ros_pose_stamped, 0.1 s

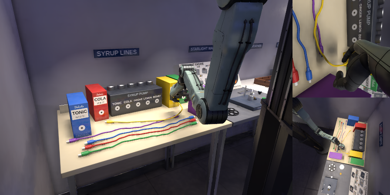R 240 -529 950, -42 -46 -78, 90 -34 -28, 19, tips 22 30 129, 23 83 130, 7 53 89, -14 49 80. Base. Camera 193 595 1364, 24 -91 -33, -97 -25 -1
pose: {position: {x: 0.2398, y: -0.5286, z: 0.9503}, orientation: {x: 0.750, y: 0.573, z: -0.324, w: 0.062}}
gripper: {position: 0.0192}
thumb: {thumb_x: 0.0223, thumb_y: 0.0297, thumb_z: 0.1288}
index: {index_x: 0.0226, index_y: 0.0832, index_z: 0.1302}
middle: {middle_x: 0.0075, middle_y: 0.0527, middle_z: 0.0892}
ring: {ring_x: -0.0136, ring_y: 0.0486, ring_z: 0.0796}
base: {forward: 0.0000, left: 0.0000, turn_left: 0.000}

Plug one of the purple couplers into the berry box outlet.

pose: {position: {x: 0.2256, y: -0.5103, z: 0.9422}, orientation: {x: 0.822, y: 0.494, z: -0.276, w: 0.066}}
gripper: {position: 0.0193}
thumb: {thumb_x: 0.0216, thumb_y: 0.0296, thumb_z: 0.1281}
index: {index_x: 0.0223, index_y: 0.0832, index_z: 0.1302}
middle: {middle_x: 0.0074, middle_y: 0.0528, middle_z: 0.0894}
ring: {ring_x: -0.0136, ring_y: 0.0482, ring_z: 0.0788}
